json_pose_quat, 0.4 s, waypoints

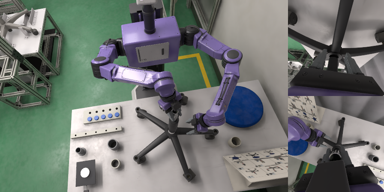R 581 40 414, 37 20 -91, 49 -87 0, 31. L 589 131 197, -8 -48 -87, 99 -16 0, 58. Base. Camera 862 -68 1211, -45 -3 -89, 13 99 -9
{"right": {"position": [0.581, 0.040, 0.414], "rotation": [0.053, -0.945, -0.246, -0.208], "gripper": 0.031}, "left": {"position": [0.589, 0.131, 0.197], "rotation": [0.162, 0.735, 0.629, -0.192], "gripper": 0.058}, "base": [0.000, 0.000, 0.000]}

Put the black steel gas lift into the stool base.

{"right": {"position": [0.580, 0.037, 0.389], "rotation": [0.053, -0.945, -0.246, -0.209], "gripper": 0.000}, "left": {"position": [0.588, 0.131, 0.198]}}
